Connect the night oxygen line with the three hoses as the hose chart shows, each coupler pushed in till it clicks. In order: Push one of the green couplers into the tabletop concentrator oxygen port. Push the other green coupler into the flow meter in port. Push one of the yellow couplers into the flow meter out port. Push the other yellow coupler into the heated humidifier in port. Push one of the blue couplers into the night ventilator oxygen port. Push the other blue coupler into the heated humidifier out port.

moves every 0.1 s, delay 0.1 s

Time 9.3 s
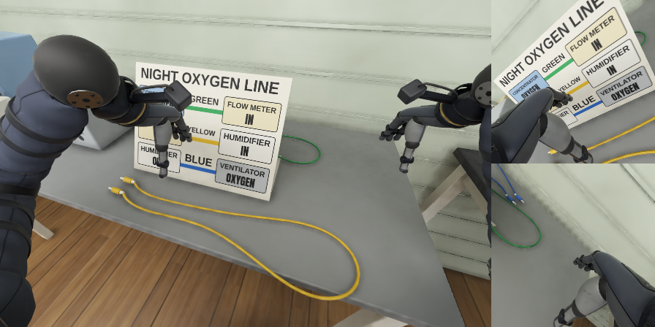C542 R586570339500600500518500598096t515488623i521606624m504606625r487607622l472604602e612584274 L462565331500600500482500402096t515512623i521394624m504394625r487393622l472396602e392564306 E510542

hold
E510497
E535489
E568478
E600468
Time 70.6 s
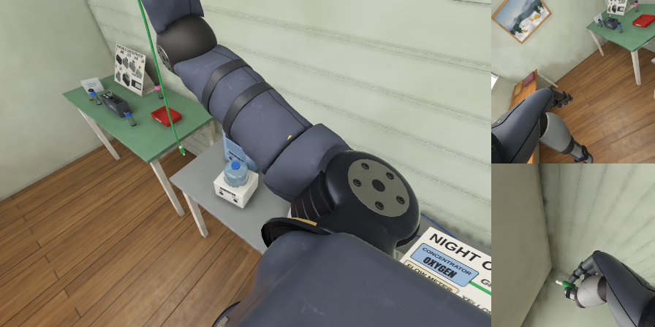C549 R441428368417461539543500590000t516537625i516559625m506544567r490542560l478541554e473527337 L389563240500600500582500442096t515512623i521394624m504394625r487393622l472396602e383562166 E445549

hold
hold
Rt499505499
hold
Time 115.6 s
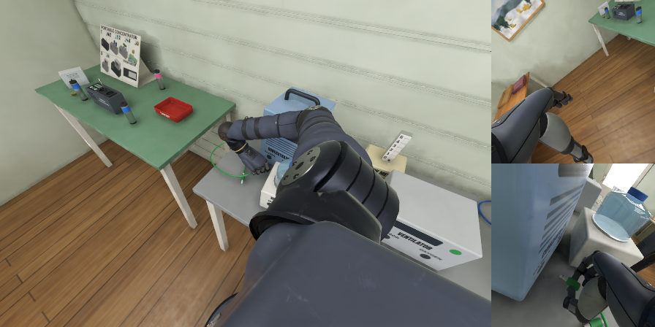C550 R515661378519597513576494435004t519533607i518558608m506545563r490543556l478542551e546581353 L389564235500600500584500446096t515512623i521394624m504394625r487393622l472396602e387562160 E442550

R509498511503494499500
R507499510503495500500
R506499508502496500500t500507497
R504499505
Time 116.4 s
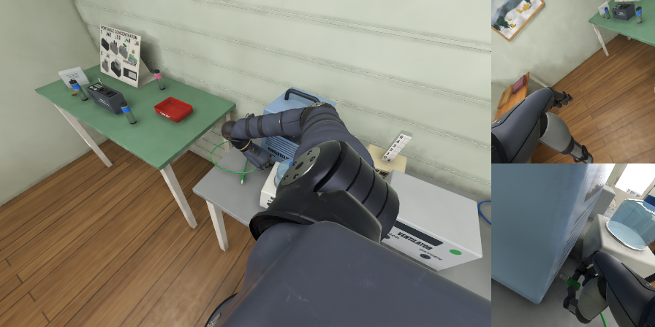C550 R519660384518596521582497442004t519533607i518558608m506545563r490543556l478542551e548579354 L389564235500600500584500446096t515512623i521394624m504394625r487393622l472396602e387562160 E442550

R501500501
R502500502
R501500502
R501500502
hold
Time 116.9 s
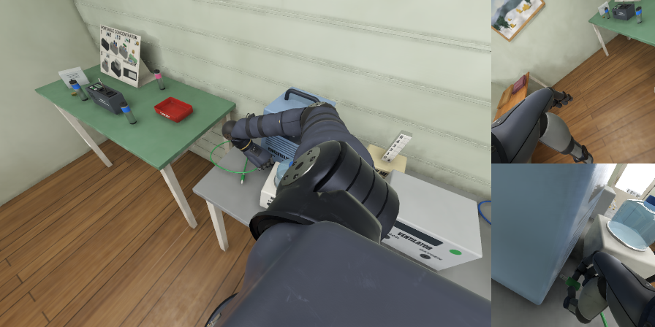C550 R520660385519596521582497442004t519533607i518558608m506545563r490543556l478542551e548579354 L389564235500600500584500446096t515512623i521394624m504394625r487393622l472396602e387562160 E442550

R501500501
R502500501
R502500501
R501500501
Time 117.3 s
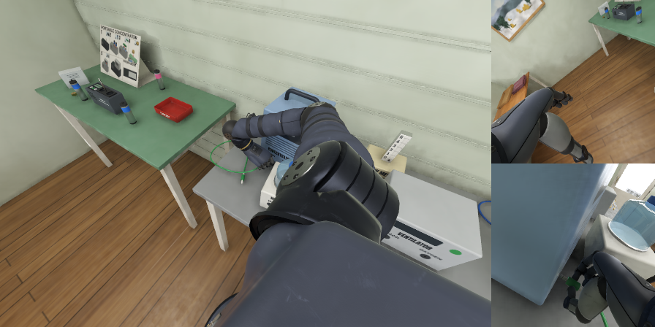C550 R520660385518596521582497442004t519533607i518558608m506545563r490543556l478542551e548579354 L389564235500600500584500446096t515512623i521394624m504394625r487393622l472396602e387562160 E442550

R501499502
hold
R501500501
R501500501
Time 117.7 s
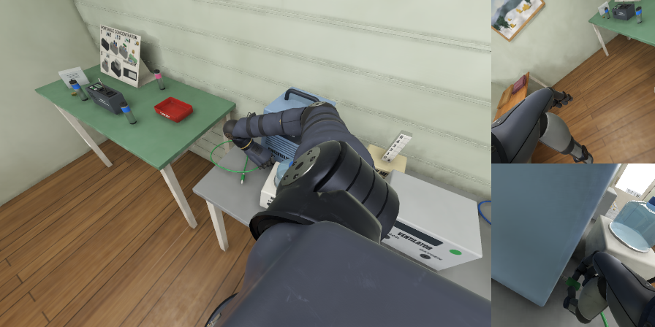C550 R521660386519596521582497442004t519533607i518558608m506545563r490543556l478542551e548579354 L389564235500600500584500446096t515512623i521394624m504394625r487393622l472396602e387562160 E442550

R501500501
R501500502t499507496
R502500502
R502500502
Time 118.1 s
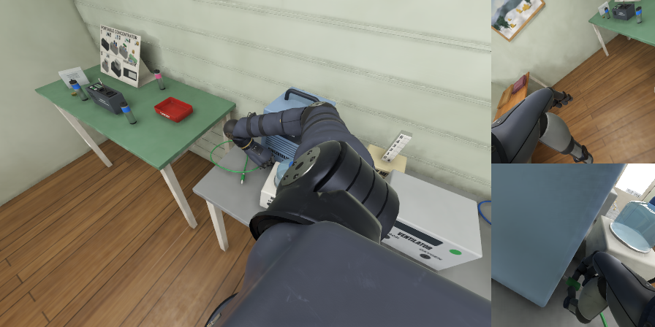C550 R521660387519596521582497442003t518533607i518558608m506545563r490543556l478542551e548579354 L389564235500600500584500446096t515512623i521394624m504394625r487393622l472396602e387562160 E442550

R500500500t500508496i502491495
Rt501509496i502490495
hold
hold
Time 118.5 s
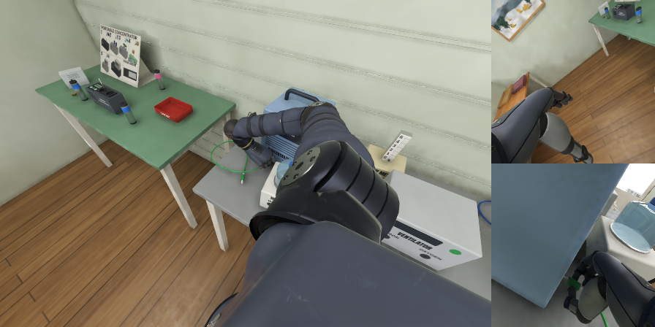C550 R521660387519596521582497442003t518533606i519558608m506545563r490543556l478542551e548579354 L389564235500600500584500446096t515512623i521394624m504394625r487393622l472396602e387562160 E442550

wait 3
Rt500511495i502489494
R501500501
hold
R502500502t501512494i503488493
Rt502515492i503485491
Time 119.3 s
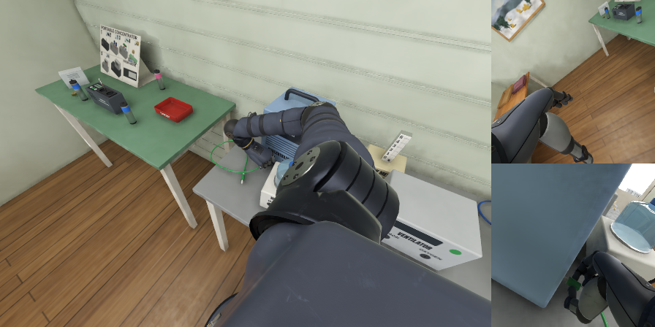C550 R521660387518596521582497442003t518534606i519558608m506545563r490543556l478542551e548578354 L389564235500600500584500446096t515512623i521394624m504394625r487393622l472396602e387562160 E442550

R502500503t502517491i501483489
R501499505500500501500t501518489i498481487
Rt503520488i503479485
R501501502t504522486i505477483
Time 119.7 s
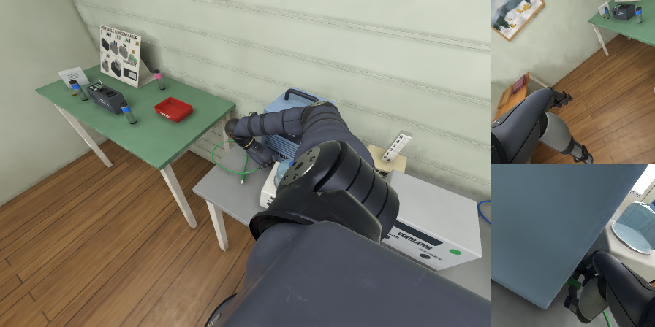C550 R522660387518596521581497442002t517535606i519558608m506545563r490543556l478542551e548578354 L389564235500600500584500446096t515512623i521394624m504394625r487393622l472396602e387562160 E442550

R501501502i505477484
R502501502
R502501503t503521487
R502500503
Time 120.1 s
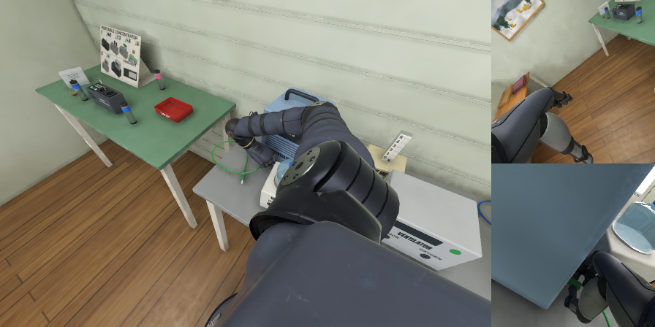C550 R522660388518596521582497442001t518535605i518558608m506545563r490543556l478542551e548578354 L389564235500600500584500446096t515512623i521394624m504394625r487393622l472396602e387562160 E442550

R502500503
R503501503
R503501504
R504501504
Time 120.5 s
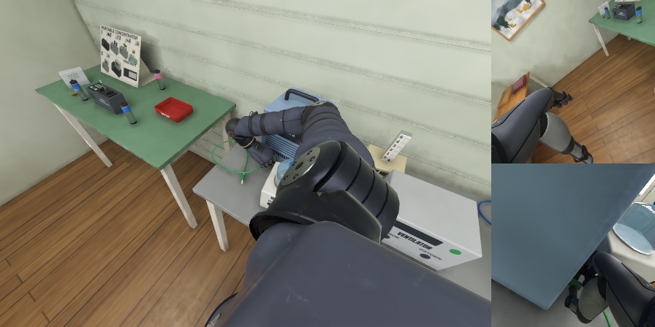C550 R523660388518596520582497442001t517535605i518558608m506545563r490543556l478542551e549578354 L389564235500600500584500446096t515512623i521394624m504394625r487393622l472396602e387562160 E442550

R504501505
hold
R504500506
hold
R504501506
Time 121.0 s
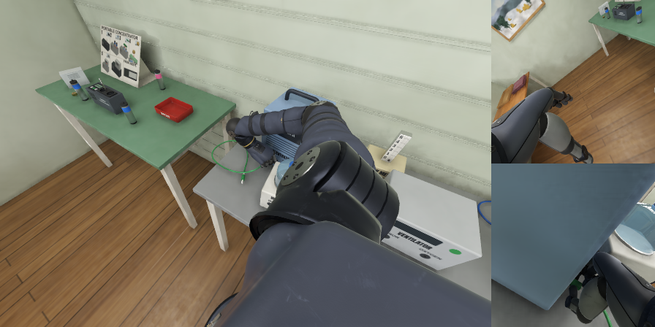C550 R523660389518596520582497442001t517535605i518558608m506545563r490543556l478542551e549578354 L389565235500600500584500446096t515512623i521394624m504394625r487393622l472396602e387562160 E442550

hold
R504501505
hold
hold
hold
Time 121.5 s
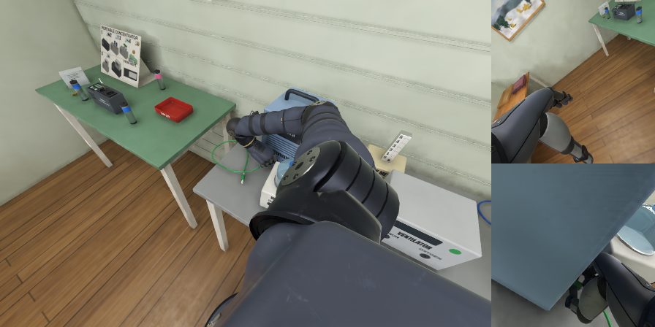C550 R523660389518596520582497442001t517535605i518558608m506545563r490543556l478542551e549578354 L389565235500600500584500446096t515512623i521394624m504394625r487393622l472396602e387562160 E442550

R505501506
R506501506
R506501507
hold
R505501506
R505501506
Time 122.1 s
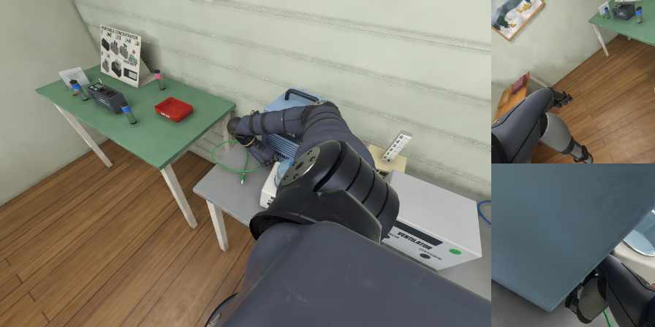C550 R524660390518596520582497442001t517535605i518558608m506545563r490543556l478542551e549578354 L389565235500600500584500446096t515512623i521394624m504394625r487393622l472396602e387562160 E442550

R505501506
R506502507t505521488i506477483
hold
R507502507t504521487i505478484
